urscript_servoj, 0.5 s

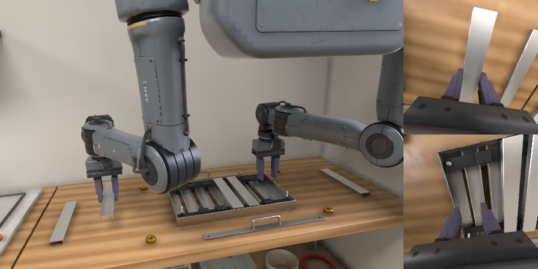R joints -4 3 -23 101 8 -96 12, 383 -121 70, 0 0 -100, -5 100 0, 40. L joints -4 -6 33 102 -28 -96 -3, 360 389 66, 0 0 -100, -5 100 0, 33. Torso joints 728. Base. Camera -473 260 458, 95 -18 -26, -19 -98 -3
servoj([-0.0692, 0.0495, -0.3962, 1.7634, 0.1384, -1.6808, 0.2135]) # right
rq_move(146) # right
servoj([-0.0651, -0.1086, 0.5755, 1.7803, -0.4838, -1.6805, -0.0554]) # left
rq_move(165) # left
set_torso([0.728])
set_base([0.000, 0.000, 0.0000])

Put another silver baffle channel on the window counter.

servoj([0.0258, 0.0054, -0.6143, 1.6598, 0.1832, -1.6771, 0.3834]) # right
servoj([-0.0022, -0.0043, 0.6943, 1.5800, -0.4891, -1.5745, -0.1595]) # left
rq_move(191) # left
